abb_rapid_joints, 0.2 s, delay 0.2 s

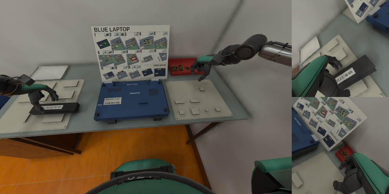R joints 105 82 -103 114 78 -48 18, 505 -307 104, 1 1 -100, 94 33 1, 21, tips 14 22 124, 15 72 125, 7 44 74, -10 40 66, -22 39 59. L joints -2 75 7 112 68 -72 19, 435 407 45, -26 0 -97, -97 1 26, 66, tips 15 -6 124, 23 -88 125, 6 -87 125, -10 -40 66, -21 -39 60. Torso joints 236. Base. Head -6 46. Camera 137 -8 453, 59 -7 -80, -10 -100 1
T_ROB_R: MoveAbsJ [105.3,81.9,-103.2,114.3,78.1,-48.0,17.6], vmax, fine, tool0;
T_ROB_R: g_MoveTo 21.2;
T_ROB_R: Set_thumb [14.5,21.5,124.3];
T_ROB_R: Set_index [15.1,71.9,125.1];
T_ROB_R: Set_middle [6.6,43.5,73.9];
T_ROB_R: Set_ring [-9.8,40.5,65.8];
T_ROB_R: Set_little [-21.7,39.2,59.0];
T_ROB_L: MoveAbsJ [-1.6,74.6,7.1,111.6,68.0,-72.4,19.2], vmax, fine, tool0;
T_ROB_L: g_MoveTo 66.0;
T_ROB_L: Set_thumb [15.3,-6.4,124.2];
T_ROB_L: Set_index [23.4,-87.5,125.1];
T_ROB_L: Set_middle [5.9,-87.1,125.1];
T_ROB_L: Set_ring [-10.0,-40.2,65.8];
T_ROB_L: Set_little [-21.4,-39.1,60.0];
Set_torso [235.6];
Set_base [0.0,0.0,0.0];
Set_head [-5.7,45.7];

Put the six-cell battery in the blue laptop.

T_ROB_R: MoveAbsJ [105.4,82.0,-103.2,114.4,78.1,-48.0,17.5], vmax, fine, tool0;
T_ROB_R: g_MoveTo 21.5;
T_ROB_R: Set_thumb [14.7,22.3,123.9];
T_ROB_R: Set_index [15.0,71.9,125.9];
T_ROB_R: Set_middle [5.7,43.9,74.6];
T_ROB_R: Set_ring [-9.9,39.9,65.3];
T_ROB_R: Set_little [-21.4,39.2,58.6];
T_ROB_L: MoveAbsJ [1.4,72.9,0.2,109.2,65.5,-69.1,17.9], vmax, fine, tool0;
T_ROB_L: g_MoveTo 66.4;
T_ROB_L: Set_thumb [15.5,-6.2,124.2];
T_ROB_L: Set_index [23.4,-87.4,125.1];
T_ROB_L: Set_middle [5.9,-87.0,125.0];
T_ROB_L: Set_ring [-10.0,-40.4,65.8];
T_ROB_L: Set_little [-21.1,-39.1,60.0];
Set_base [0.0,0.1,0.0];
